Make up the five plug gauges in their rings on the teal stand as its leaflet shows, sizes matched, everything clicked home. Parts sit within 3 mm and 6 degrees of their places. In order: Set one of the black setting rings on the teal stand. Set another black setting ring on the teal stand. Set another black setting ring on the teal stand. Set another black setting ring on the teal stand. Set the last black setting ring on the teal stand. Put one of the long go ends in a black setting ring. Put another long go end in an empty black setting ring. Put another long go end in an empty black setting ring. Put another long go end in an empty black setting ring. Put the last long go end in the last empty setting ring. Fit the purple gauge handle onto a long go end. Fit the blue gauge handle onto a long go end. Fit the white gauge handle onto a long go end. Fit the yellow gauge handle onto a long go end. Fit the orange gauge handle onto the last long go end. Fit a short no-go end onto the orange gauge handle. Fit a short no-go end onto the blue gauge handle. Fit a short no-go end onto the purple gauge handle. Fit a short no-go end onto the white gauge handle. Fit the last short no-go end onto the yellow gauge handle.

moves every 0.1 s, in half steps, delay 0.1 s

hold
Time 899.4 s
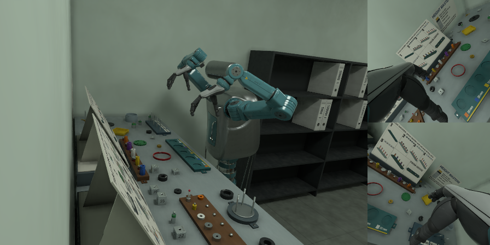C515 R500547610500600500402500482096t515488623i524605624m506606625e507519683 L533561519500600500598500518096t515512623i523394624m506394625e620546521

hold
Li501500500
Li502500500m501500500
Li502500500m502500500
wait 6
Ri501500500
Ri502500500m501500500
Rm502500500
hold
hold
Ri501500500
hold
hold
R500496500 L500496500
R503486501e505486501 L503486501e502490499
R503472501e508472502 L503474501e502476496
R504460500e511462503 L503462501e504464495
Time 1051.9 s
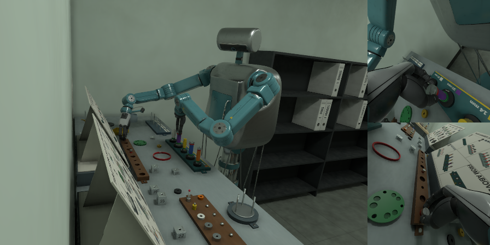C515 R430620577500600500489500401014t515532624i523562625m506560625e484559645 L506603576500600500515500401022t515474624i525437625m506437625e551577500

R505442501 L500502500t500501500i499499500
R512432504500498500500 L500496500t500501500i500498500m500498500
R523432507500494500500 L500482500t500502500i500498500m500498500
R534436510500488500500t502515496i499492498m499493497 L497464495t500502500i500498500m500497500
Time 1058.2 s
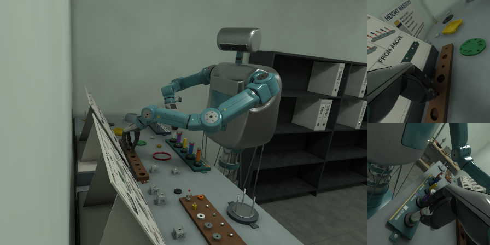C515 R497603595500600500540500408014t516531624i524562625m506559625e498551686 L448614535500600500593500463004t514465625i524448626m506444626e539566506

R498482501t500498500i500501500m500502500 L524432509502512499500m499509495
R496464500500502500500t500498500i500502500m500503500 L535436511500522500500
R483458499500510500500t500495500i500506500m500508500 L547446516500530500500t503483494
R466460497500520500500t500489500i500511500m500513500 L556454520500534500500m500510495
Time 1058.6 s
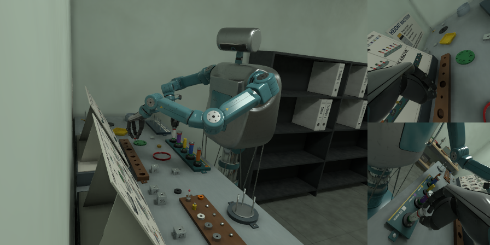C515 R497598595500600500538500408020t516529624i524565625m506562624e498549686 L454600537499600500588501452002t514464624i525450625m506444625e540565501

R454468498500530500500t500490500i500510500m500512501 L568464524501536497500
R451482497500536500500m501508501 L574472525501538497500
R449490496500538500500 L579478527501540497500
R447496497500538500500 L582486527501540497500
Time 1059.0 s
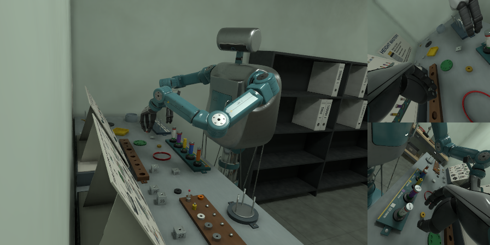C515 R487593594500600500516500401042t515518624i524575625m506575625e497546687 L468592542499600500572500431003t515464624i525450625m507443625e544566494

R445498498500536500500m500501500 L582492527502540499500
R447500497501534502500 L581494530502540499500
R456500497501522502500e491496494 L583498529501538497500
R468500498500510500500 L583500529501538497500
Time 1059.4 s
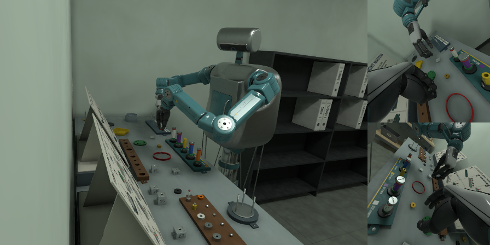C515 R476592594500600500491500400043t515518624i524576625m507576625e497546686 L486590548499600500549500413003t515464624i525450625m507443625e550569490

R481500500 L583504529501540497500
L583506529499540498500
L583510529499532498500
L577512526502524499500
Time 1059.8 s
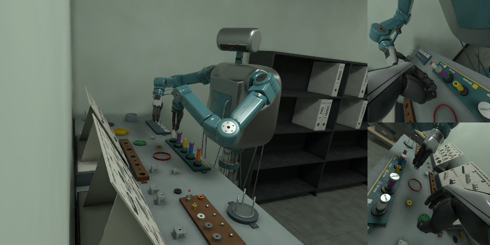C515 R472592594501600500488500401043t515518624i524576625m506576625e496546686 L504591554499600499523499403003t515464624i525450625m507443625e554572488

L556516520502514499500
L533516512
L513510506t503486495i497505498m499510495
L504504502501500497500t503488496i498504499m499508496
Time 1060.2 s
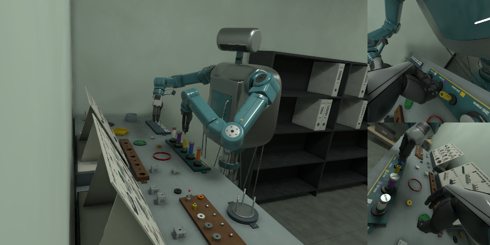C515 R472592594500600500489500401043t515518624i524576625m507576625e496546686 L514594557499600500515500401003t515464624i525450625m507443625e559575487

hold
Li498506498
Lt501488496
hold
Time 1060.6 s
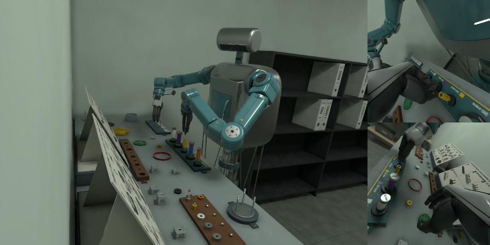C515 R472592594500600500489500401043t515518624i524576625m507576625e496546686 L514594557500600500515500401003t516464624i525448626m506444625e560575487

hold
L500510500
L503522501
L504526500
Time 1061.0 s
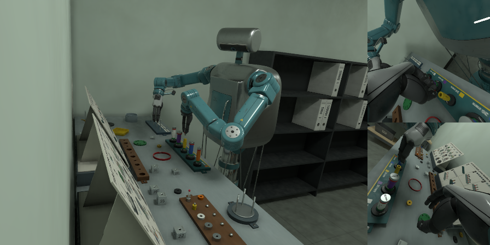C515 R472592594500600500489500401043t515518624i524576625m506576625e496546686 L514595558500600500515500401003t516464624i525449626m506444625e560575487

L503520501
L500514500
L500512500
hold
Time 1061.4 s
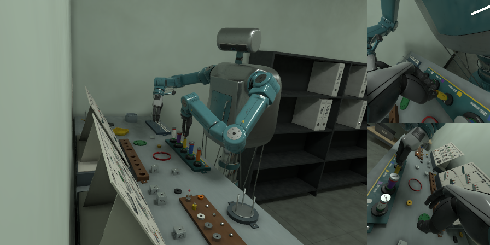C515 R472592594500600500489500401043t515518624i524576625m507576625e496546686 L515600557500600500515500401003t516464624i525449626m506444625e562577487

hold
hold
Lt500489496
hold
hold
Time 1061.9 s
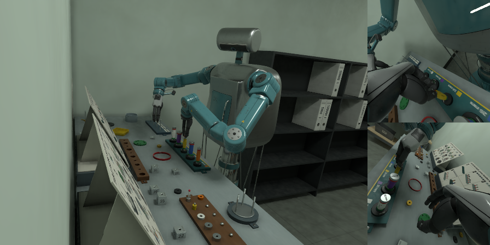C515 R472592594500600500489500401043t515518624i524576625m507576625e496546686 L515600558500600500515500401003t516464624i525449626m506444625e562577487

L500506500
L500514500
L500516500
L500514500t500486496i497507498m500508496
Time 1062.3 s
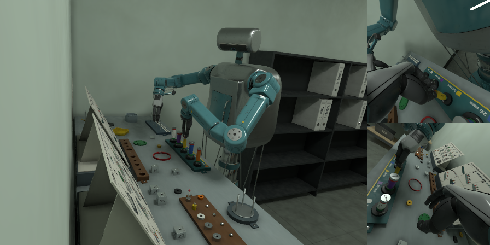C515 R472592594500600500489500401043t515518624i524576625m506576625e496546686 L515601558500600500515500401003t515465624i525449626m506444625e563578487

L500514500t501484495i497507497m500509496
L499514498t501483494i497508497m500510495
Lm499509496
hold
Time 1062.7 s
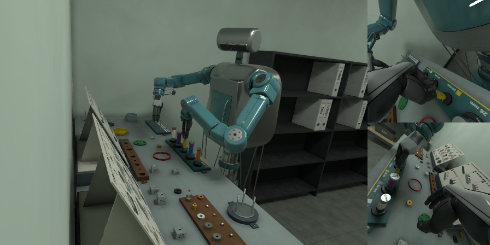C515 R472592594500600500489500401043t515518624i524576625m507576625e496546686 L515603558500600500515500401003t515465624i524450626m507444625e563578487

Li498507497
Lm500511495
hold
hold
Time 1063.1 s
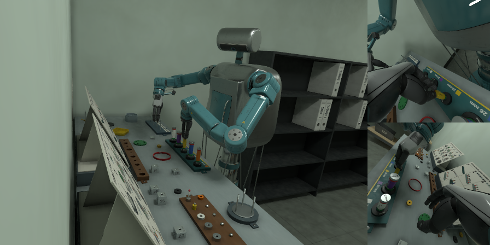C515 R472592594500600500489500401043t515518624i524576625m506576625e496546686 L515603558500600500515500401002t514464624i525450625m506444625e563578487

R498482501500502500500 L502504499t501491498i498503499m500506498
R498464504500506500500 L502502499t499500500i499500500m499500500
R493452516500510500500 Lt500501500i500499500m499499500
R486452532500514500500 L499498498t500501500i500499500m500498500
